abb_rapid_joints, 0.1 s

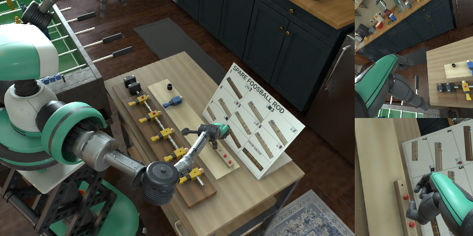R joints 48 88 -60 99 76 -32 -10, 501 -477 829, 10 -24 -97, 93 37 0, 12, tips 17 28 106, 17 66 108, 6 43 74, -10 40 66, -22 39 59. L joints 113 21 -53 86 65 -115 53, 509 65 1270, 0 0 -100, -100 0 0, 96, tips 15 12 123, 21 -106 124, 4 -106 125, -13 -107 122, -28 -104 102. Torso joints 233. Base. Camera -204 -790 1890, 51 39 -77, 60 -80 0
T_ROB_R: MoveAbsJ [47.7,88.4,-59.8,98.9,75.9,-31.7,-9.6], vmax, fine, tool0;
T_ROB_R: g_MoveTo 11.7;
T_ROB_R: Set_thumb [17.4,28.0,106.4];
T_ROB_R: Set_index [17.4,66.2,107.5];
T_ROB_R: Set_middle [6.3,43.3,74.2];
T_ROB_R: Set_ring [-9.7,40.4,65.6];
T_ROB_R: Set_little [-21.7,39.1,59.4];
T_ROB_L: MoveAbsJ [112.9,21.2,-53.3,86.1,65.2,-114.7,52.8], vmax, fine, tool0;
T_ROB_L: g_MoveTo 96.0;
T_ROB_L: Set_thumb [15.1,12.0,123.1];
T_ROB_L: Set_index [21.1,-105.7,124.2];
T_ROB_L: Set_middle [4.0,-106.2,125.3];
T_ROB_L: Set_ring [-12.5,-106.9,121.5];
T_ROB_L: Set_little [-28.1,-104.4,102.2];
Set_torso [232.7];
Set_base [0.0,0.0,0.0];

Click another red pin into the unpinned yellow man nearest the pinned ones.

T_ROB_R: MoveAbsJ [46.2,86.7,-60.8,97.3,74.4,-29.3,-9.5], vmax, fine, tool0;
T_ROB_R: Set_thumb [17.3,28.0,106.7];
T_ROB_R: Set_index [17.3,66.1,107.5];
T_ROB_R: Set_middle [6.3,43.4,74.4];
T_ROB_R: Set_ring [-9.7,40.5,65.2];
T_ROB_R: Set_little [-21.4,39.3,59.3];
